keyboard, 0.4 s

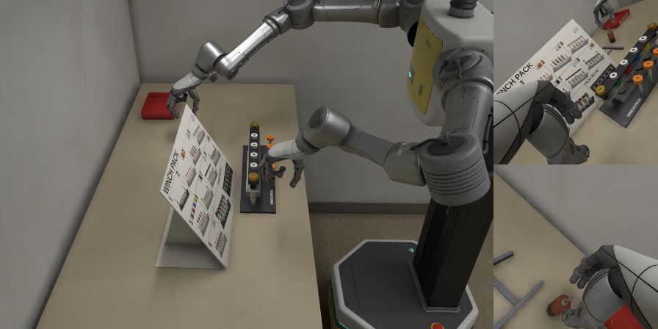R -222 869 1492, 1 100 -1, -99 1 -16, 42, tips 14 22 134, 25 80 135, 7 80 135, -11 44 71. L 92 796 1013, 0 100 0, 93 0 -37, 44, tips 14 -21 134, 26 -81 135, 7 -81 136, -11 -44 71. Base. Camera 988, 0 59 81, 100 0 0

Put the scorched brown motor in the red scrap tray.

R> a6 f1 w5 x1 L> d1 r2 s3 q1 x1
